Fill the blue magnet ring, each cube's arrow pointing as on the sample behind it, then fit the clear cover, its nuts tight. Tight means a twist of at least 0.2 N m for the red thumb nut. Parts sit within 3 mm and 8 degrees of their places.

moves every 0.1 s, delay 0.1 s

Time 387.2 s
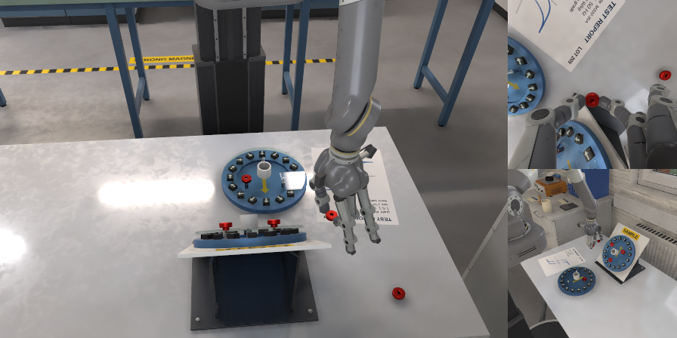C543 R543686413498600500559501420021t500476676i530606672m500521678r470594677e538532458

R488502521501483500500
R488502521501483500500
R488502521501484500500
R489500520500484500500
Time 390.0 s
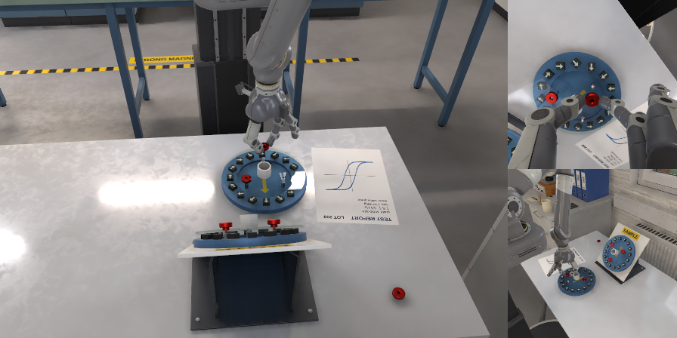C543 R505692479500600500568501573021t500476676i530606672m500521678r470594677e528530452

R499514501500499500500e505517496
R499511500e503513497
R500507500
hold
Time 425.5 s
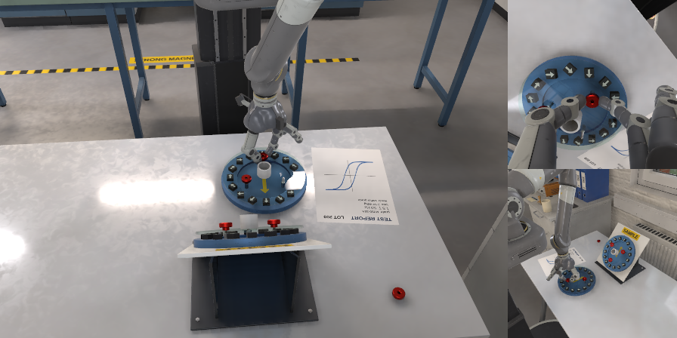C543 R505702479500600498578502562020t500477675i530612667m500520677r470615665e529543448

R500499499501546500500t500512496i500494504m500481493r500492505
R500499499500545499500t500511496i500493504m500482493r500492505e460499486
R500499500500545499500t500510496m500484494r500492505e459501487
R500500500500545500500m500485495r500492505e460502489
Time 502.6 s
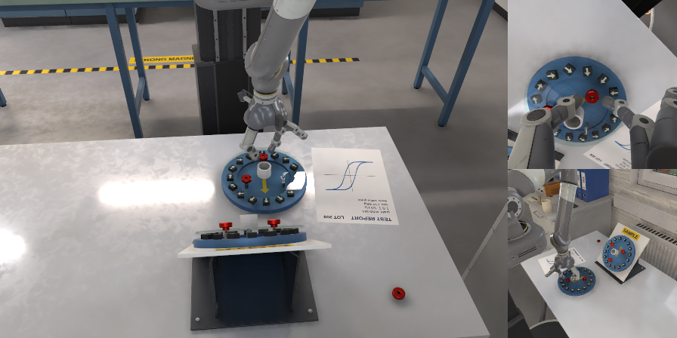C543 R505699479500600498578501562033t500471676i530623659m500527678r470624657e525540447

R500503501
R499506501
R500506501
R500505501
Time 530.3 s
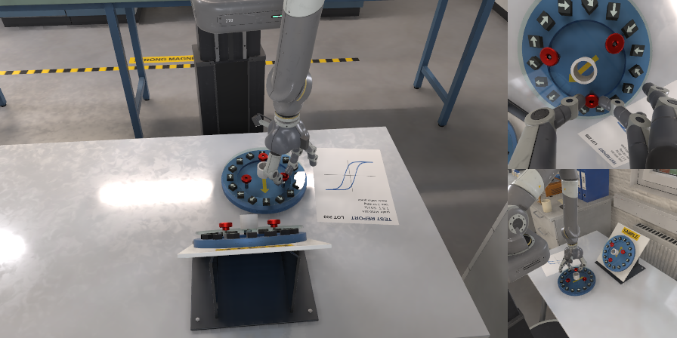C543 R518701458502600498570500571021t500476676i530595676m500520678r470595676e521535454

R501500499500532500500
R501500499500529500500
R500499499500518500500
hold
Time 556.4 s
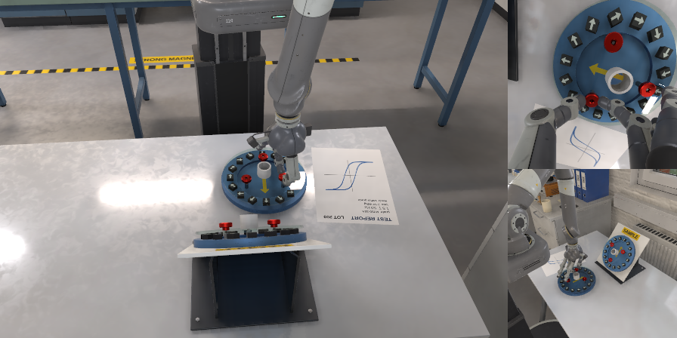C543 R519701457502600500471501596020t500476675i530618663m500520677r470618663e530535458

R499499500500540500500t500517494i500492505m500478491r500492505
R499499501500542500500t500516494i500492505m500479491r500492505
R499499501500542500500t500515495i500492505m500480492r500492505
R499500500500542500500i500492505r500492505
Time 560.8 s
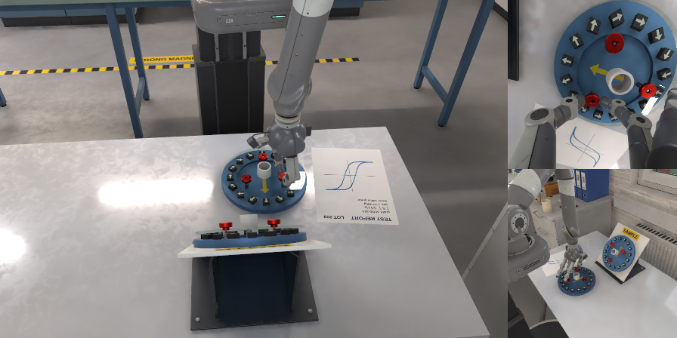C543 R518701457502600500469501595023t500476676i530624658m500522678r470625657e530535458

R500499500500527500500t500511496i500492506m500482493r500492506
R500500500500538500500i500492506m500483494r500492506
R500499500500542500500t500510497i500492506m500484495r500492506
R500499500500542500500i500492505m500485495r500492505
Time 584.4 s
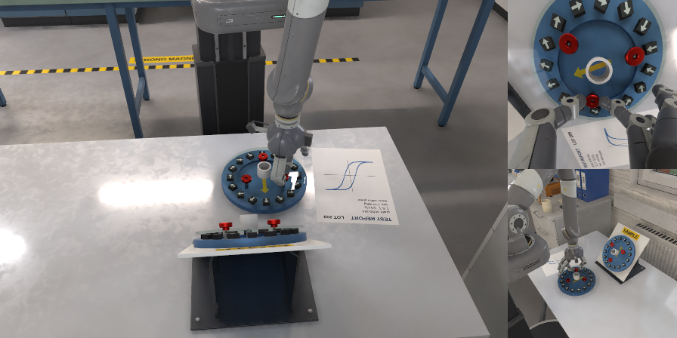C543 R518702458501600498543501590021t500477675i530607670m500521678r470607670e524535455

R500499500500541500500t500508497i500492504r500493504e490499496
R500499500500541500500i500493504m500487495e490499496
R500499500500538500500e491500496
R500499500500524500500r500498501
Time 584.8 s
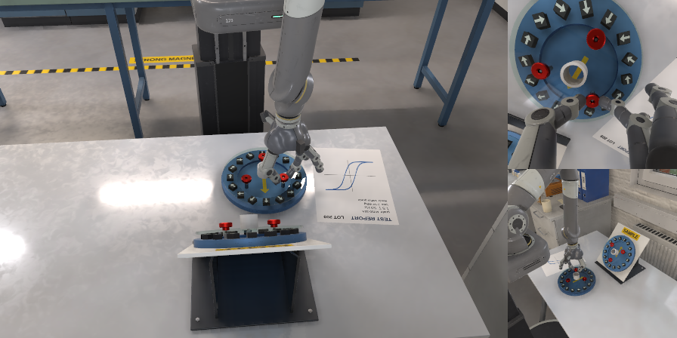C543 R518702458500600498588501547021t500477675i530598675m500521678r470599675e520535453

hold
Ri500499500
hold
hold
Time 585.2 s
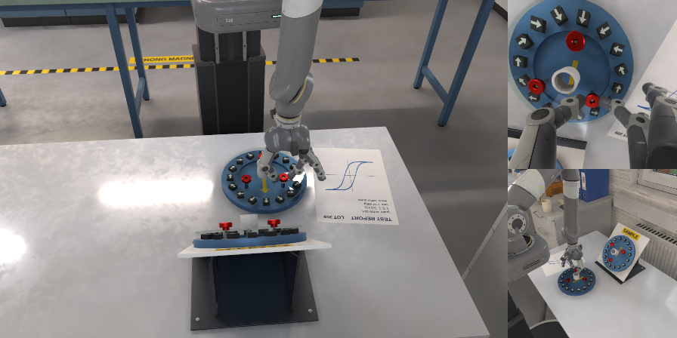C543 R518702459499600498596501527021t500477675i530595676m500521678r470598676e519535453

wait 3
R500498500
hold
hold
Rt500507498m500490497
Rt500502499m500497499
Rt500499500m500501500
R500499500t500498500m500502500
Rt500497500m500503500
Rt500496500m500503500
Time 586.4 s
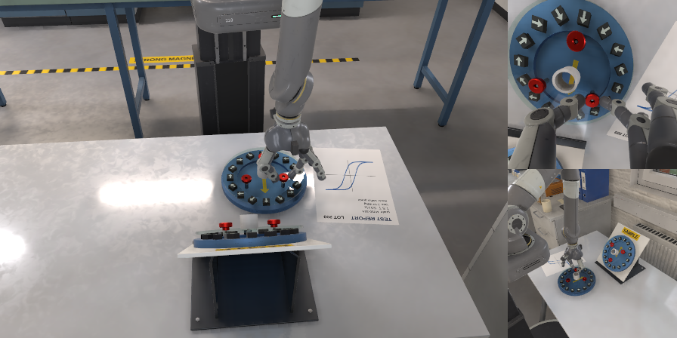C543 R518701458499600498596501527025t500475676i530594676m500523678r470598676e519535453

hold
Ri500514493m500502500r500512493
Ri500517491m500502500r500519488
Rt500499500i500517490r500520487
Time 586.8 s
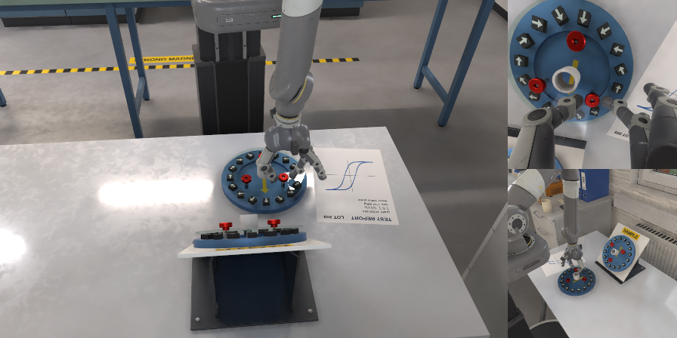C543 R518701458499600498596501527031t500471676i530601673m500526678r470603673e519535453

R500500500500497500500i500516489r500515489
R500500500500482500500i500514490r500510492
R500500500500466500500i500511492
R500500500500460500500r500504496
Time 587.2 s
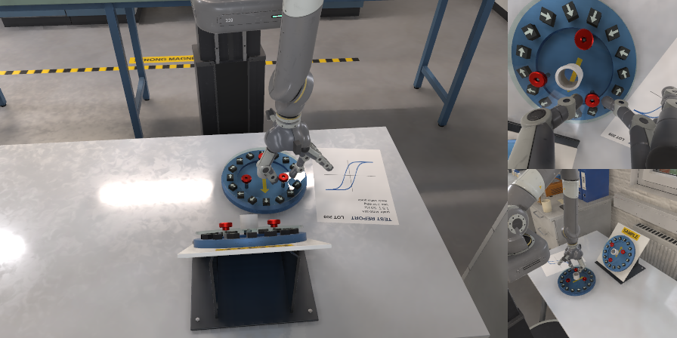C543 R518701458500600498589501545033t500471676i530621660m500527678r470621660e520535453

R500499500500459500500i500502498
R500499500500458500500
R500500500500458500500i500503498
R500501500500459500500
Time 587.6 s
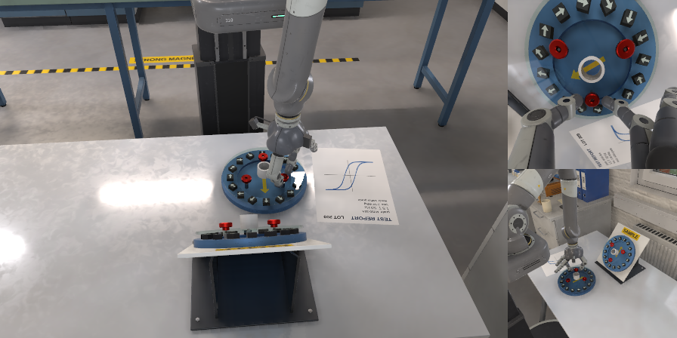C543 R518701458501600499544501590033t500471676i530622659m500527678r470624657e523535455

R500500499500459500500i500502498e509501505
R500500500500459500500e510501506
R500500500499462500500e511501506
R500500500499477500500e508501504
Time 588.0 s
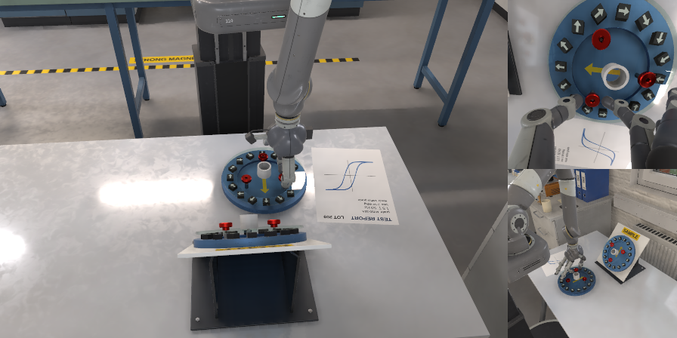C543 R519701457502600500481501598033t500471676i530625657m500527678r470624657e528535457

hold
hold
hold
hold
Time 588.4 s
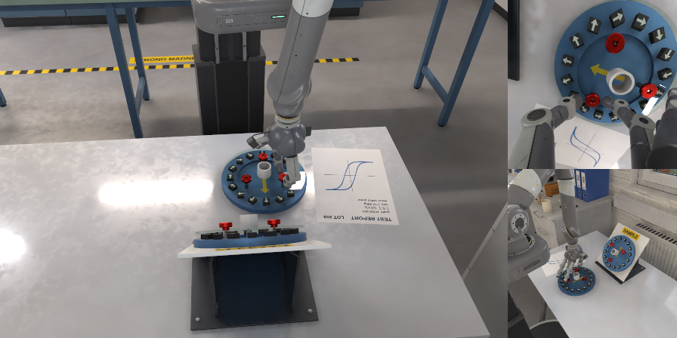C543 R519701457502600499469501595033t500471676i530625657m500527678r470624657e529535458

hold
R500501501
hold
hold
hold
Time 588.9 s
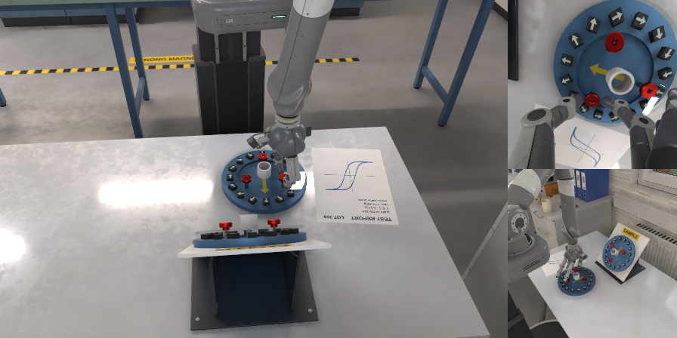C543 R519702457502600499469501595033t500471676i530625657m500527678r470624657e530536458

Rt500505500m500495500
hold
Rt500505500m500495500
Rm500496499
Rt500508497i500495504m500487495r500498503
Rt500514495i500493506m500479491r500495505
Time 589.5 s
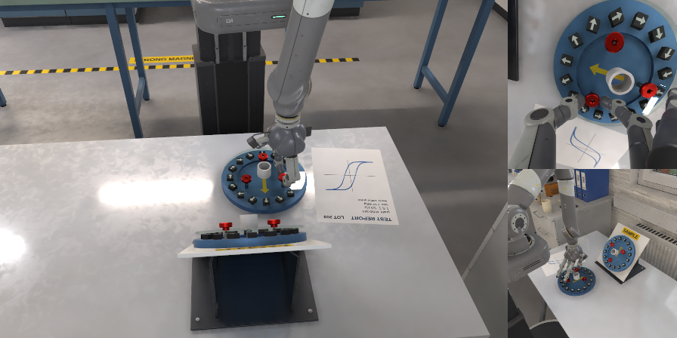C543 R519702457502600499469501595024t500475676i530625657m500523678r470624657e530536458

R500500500500509500500i500493506m500479492r500493506
R500499500500526500500t500513495i500492506r500492506
R500499500500538500500i500492506r500492506
R500499500500542500500i500492506m500481493r500492506
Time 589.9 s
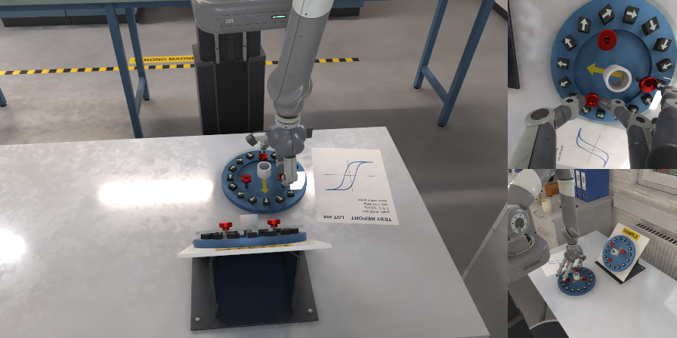C543 R519702457502600499487501599021t500476675i530617663m500520677r470618663e529536458

R500499500500542500500t500512496i500492505m500482493r500492505
R500499500500542500500i500492505r500492505
R500499500500541500500t500511496i500492505m500483494r500492505
R500500500500541500500i500492505r500492505
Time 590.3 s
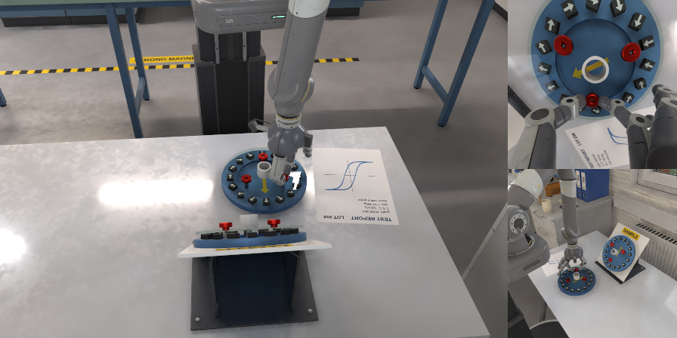C543 R518702458501600498550502587021t500476675i530607670m500520677r470608669e525535456

R500499500500541499500m500484494r500492505
R500499500500541499500r500493503
R500500500501532500500
R500500500501515500500
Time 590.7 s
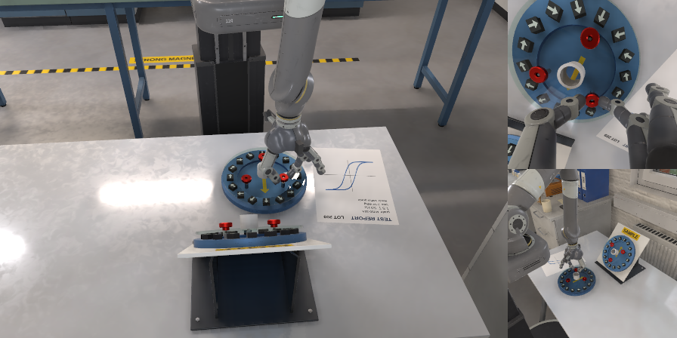C543 R519702458500600498592501539021t500476675i530600675m500520677r470599675e520535454

Rt500510497m500485495r500498501
Rr500498501
hold
Rt500505498m500492497r500499500
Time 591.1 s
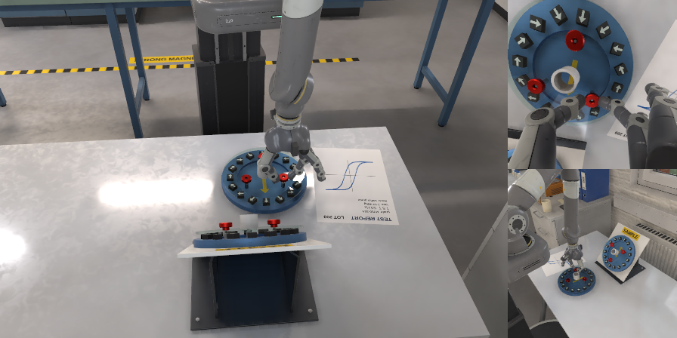C543 R519702458500600498596501527021t500476675i530599675m500520678r470596676e519535453

Rt500501500m500499500r500501499
Rt500499500m500501500
Rt500497500m500503500
Rt500496500m500504500r500501500
hold
Ri500505497m500503500r500505498
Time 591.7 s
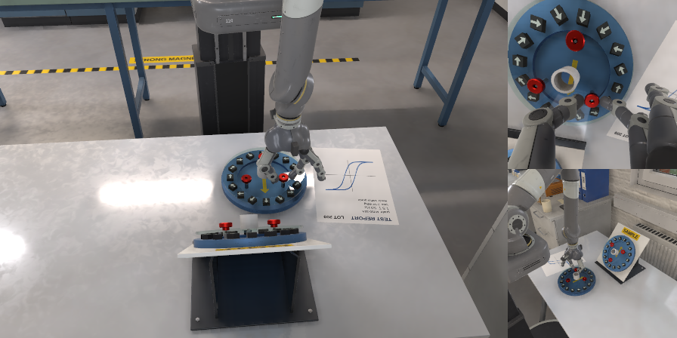C543 R519702458500600499596501527028t500473676i530599675m500524678r470596675e519535453

Ri500514491m500502500r500515492
R500499500500490500500i500515491m500502500r500517490
R501499500500473500500i500515490r500516490
R501499500499462500500t500499500i500513490r500515489
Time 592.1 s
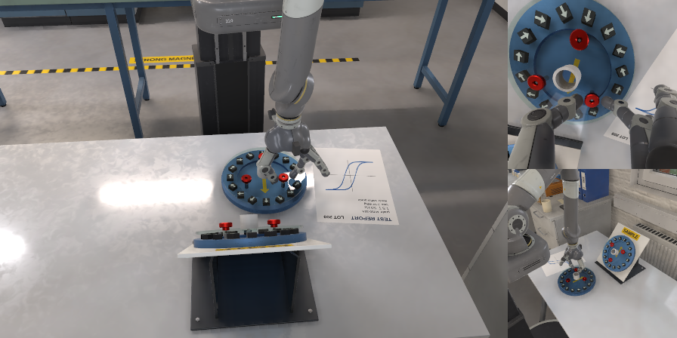C543 R519702458500600499592501538032t500471676i530613667m500527678r470611668e520535453

R500500500499459500500i500508493e507500503
R499500500500458500500r500507494
R499500500500458500500i500505496
R500500500500458500500r500502498
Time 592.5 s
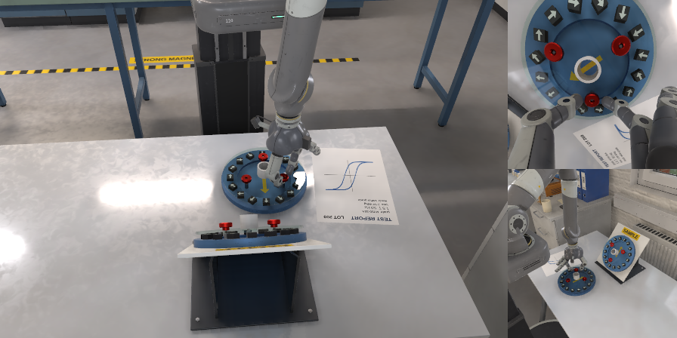C543 R518702458501600498551501586033t500470676i530619662m500527678r470623658e523535455

R500500501500459500500
R499500500500459500500i500505496
R499500500500459500500
R500500500500469500500i500502498
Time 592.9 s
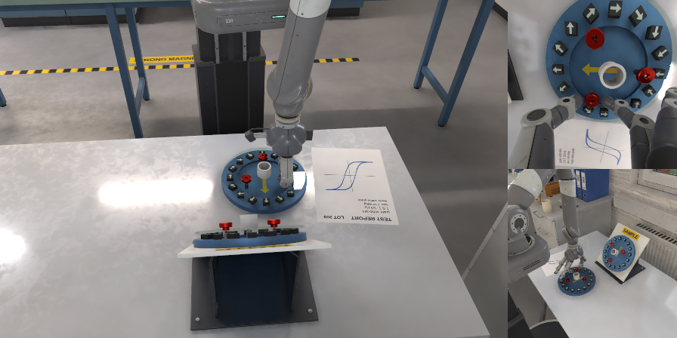C543 R518702457502600500489501599033t500470676i530624658m500527678r470624657e527535457

R500500500499486500500
hold
hold
hold
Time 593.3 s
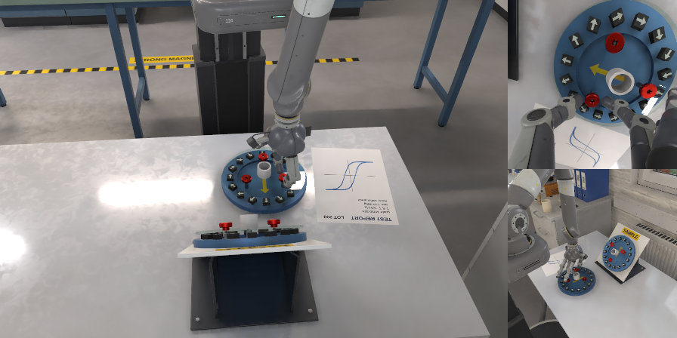C543 R519702457502600499468501595033t500470676i530625657m500527678r470624657e530536458

Rt500505500m500495500
hold
Rt500505500m500495500
Rt500502499m500496499
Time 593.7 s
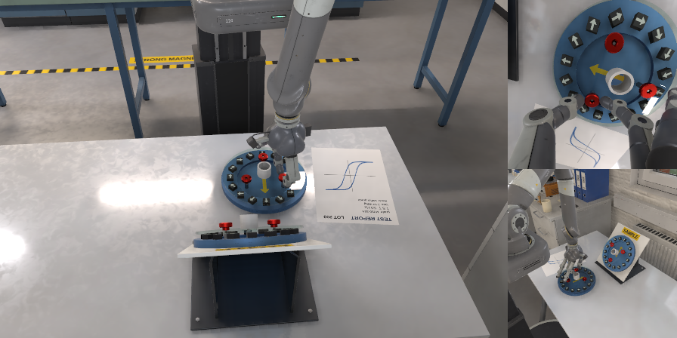C543 R518702457502600499469501595026t500474676i530625657m500523678r470624657e530536459

Rt500509497i500495504m500486495r500495504
Rt500516494i500493506m500476490r500493506
R500500500500509500500t500517493i500493506m500475489r500493506
R501499500500526500500t500517494i500492506m500476490r500492506
R500499500500538500500t500516495i500492506m500477491r500492506
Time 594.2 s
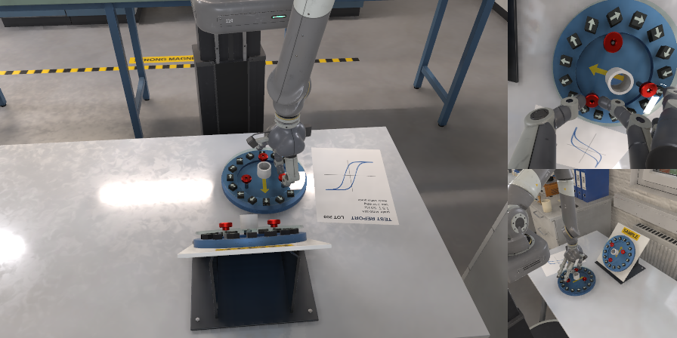C543 R518702457502600499474501597020t500476675i530619662m500520677r470619662e530536458

R500500500500542500500t500515495i500492506m500478491r500492506
R500500500500542500500i500492505r500492505
R500500500500542500500t500513495i500492505m500479492r500492505
R500500500500542500500i500492505m500481493r500492505
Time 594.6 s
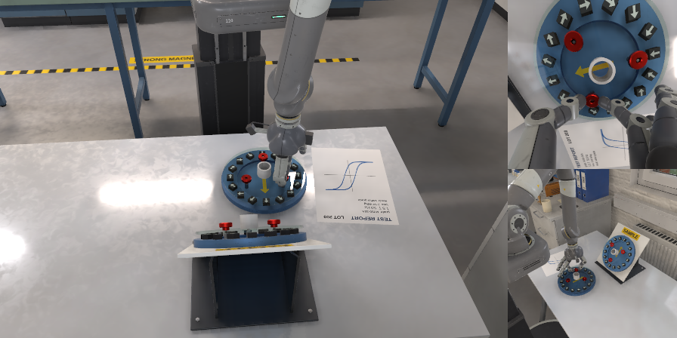C543 R518702458501600498535502594020t500477675i530610669m500520677r470610669e526536456

R500500500500541500500t500512496i500492505r500492505e485500493
R500500500500541499500m500482493r500493504e485500493
R501500500500541499500t500511496i500497502r500496502e489500495
R501500500501531500500i500499500m500483494
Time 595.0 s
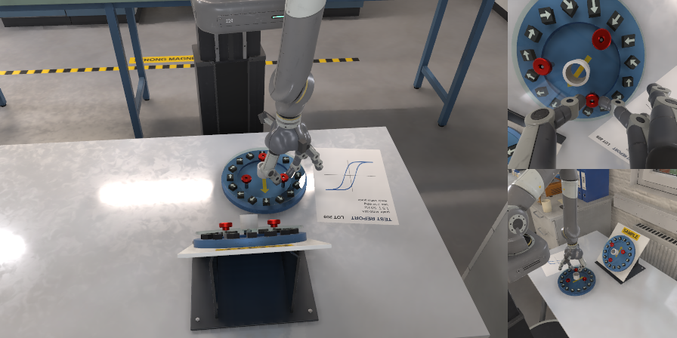C543 R518702458500600498585501553020t500477675i530601674m500520677r470600674e521535454

R501500500501515500500r500498500
Rr500498501
Ri500498501r500497501
hold
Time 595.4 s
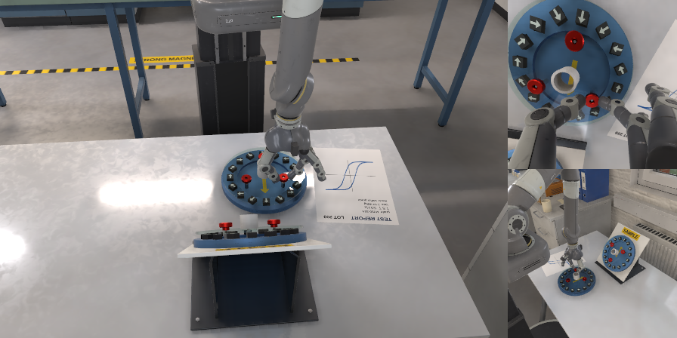C543 R519702458499600498597501526021t500476675i530599675m500520677r470597675e519535453

Rt500506498m500492497r500499500
Rt500501500i500501499m500499500r500502499
Rt500499500m500501500r500502499
Rt500497500m500503500
R500501500t500497500m500504500
hold
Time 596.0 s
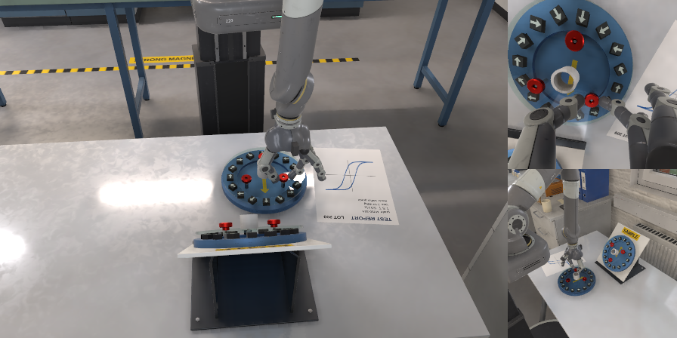C543 R519702458499600498596501527025t500474676i530599675m500522677r470597675e519535453

Rt500498500
Ri500510495m500502500r500511495
R499500500500490500500i500517489m500502500r500519489
R499499500500473500500i500518488r500518489
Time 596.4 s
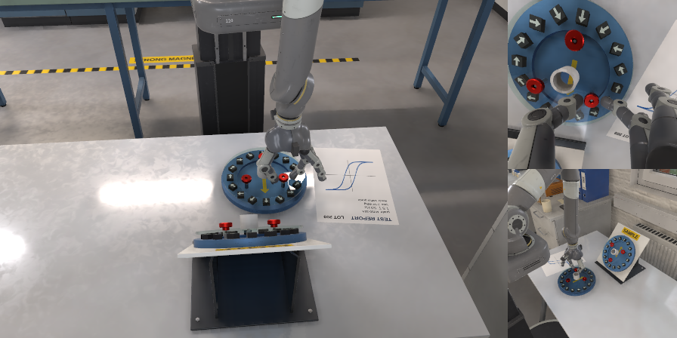C543 R519702458499600498596501527030t500472676i530601674m500525678r470599674e519536453

R499499501500462500500i500515489r500516488
R500500500500458500500i500510493r500511491
R500500500499458500500i500507495
R499500499499459500500t500499500r500504496
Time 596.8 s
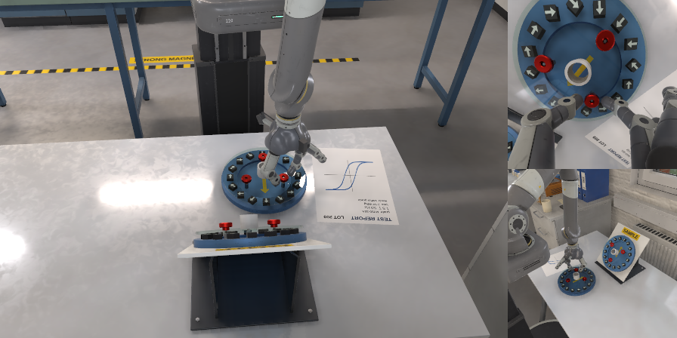C543 R518702458501600499570501571032t500471676i530621660m500527678r470620661e522535454

R500500500500459500500i500501499
R500500500500459500500i500501499
R500500500500459500500e509501504
R500500500500459500500e510501505
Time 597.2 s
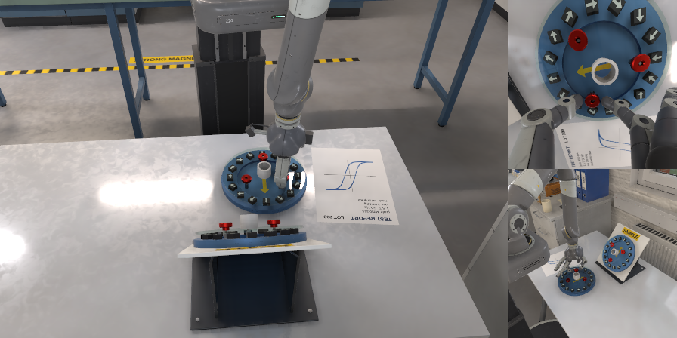C543 R518702457502600499513501599033t500470676i530623659m500527678r470624657e527536456

R500500500500468500500e510501505
R500500501500486500500e505501503
Re502500501
hold
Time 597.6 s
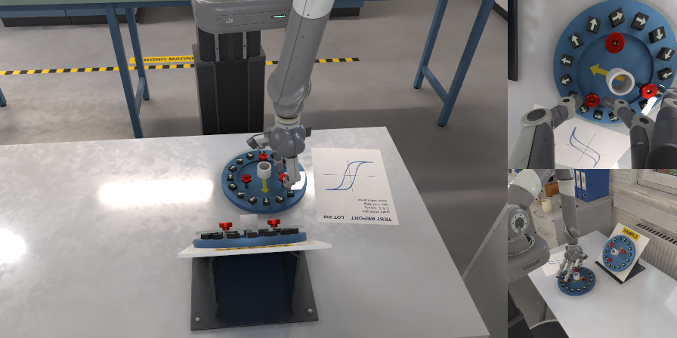C543 R519702457502600500468501595033t500470676i530623659m500527678r470624657e530536458

hold
Rt500505500m500496500
hold
Rt500505500
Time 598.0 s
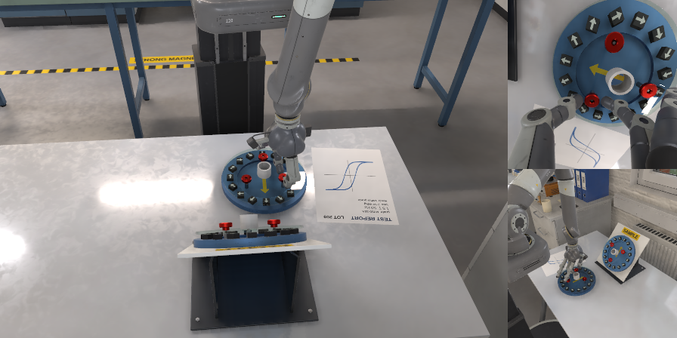C543 R519702457502600500469501595030t500472676i530623659m500525678r470624657e530536458

Rt500501500m500500501
Rt500506498i500500499m500492497r500498502
Rt500513495i500497502m500480492r500496504
Rt500520492i500494505m500471487r500493506
Rt500518493i500493505m500474489r500492506
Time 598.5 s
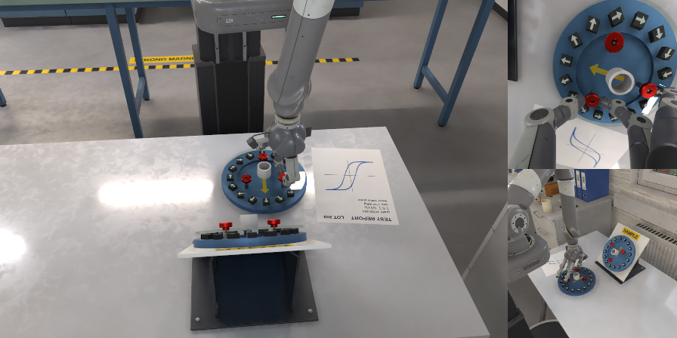C543 R519702457502600500469501595022t500476675i530619662m500521677r470623658e530536458

R500499500500509500500t500519493i500495504r500492506
R500499500500526500500t500518494i500496503r500492506
R500499500499538500500i500497502m500476490r500492505
R499499500499542500500t500516494i500498502m500477491r500492505
